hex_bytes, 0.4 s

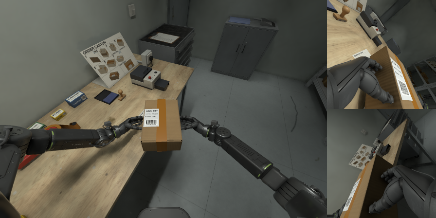R 95 554 390, -100 1 -1, -1 31 95, 74, tips 10 -3 104, 17 83 105, 1 84 104, -10 84 102, -23 82 89. L -113 553 387, 100 0 1, 1 -31 -95, 73, tips 9 1 105, 17 -82 105, 2 -87 104, -11 -83 102, -23 -82 89. Base. Head 0 49. Camera 1547, 0 75 66, 100 0 0

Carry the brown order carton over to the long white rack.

80080080080080080018E8008008008008008008008008008008008008008008007FF7FA7FE8008008001568008008008008008008008008008008008008008008009A45CB620800800
